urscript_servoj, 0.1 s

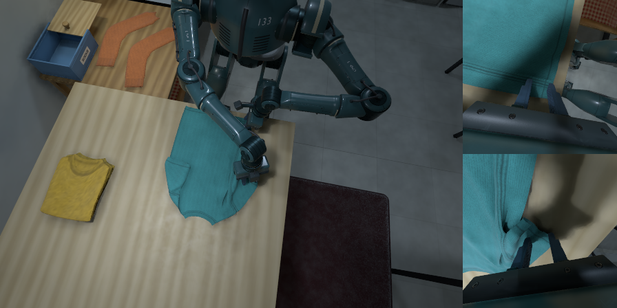R joints 86 -19 -92 39 -99 75 -151, 550 158 22, 19 11 -97, -50 87 0, 34. L joints 88 47 -98 131 -96 67 -1, 329 86 22, 2 -29 -96, -100 -8 1, 31. Torso joints 261. Base. Camera 774 118 884, -33 -6 -94, -28 96 4
servoj([1.4944, -0.3294, -1.6034, 0.6875, -1.7218, 1.3121, -2.6280]) # right
rq_move(177) # right
servoj([1.5388, 0.8169, -1.7088, 2.2833, -1.6838, 1.1651, -0.0145]) # left
rq_move(183) # left
set_torso([0.261])
set_base([0.000, 0.000, 0.0000])

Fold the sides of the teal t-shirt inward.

servoj([1.4909, -0.3303, -1.6053, 0.6852, -1.7230, 1.3090, -2.6287]) # right
servoj([1.5365, 0.8167, -1.7102, 2.2829, -1.6875, 1.1638, -0.0142]) # left
set_base([0.000, 0.000, 0.0002])
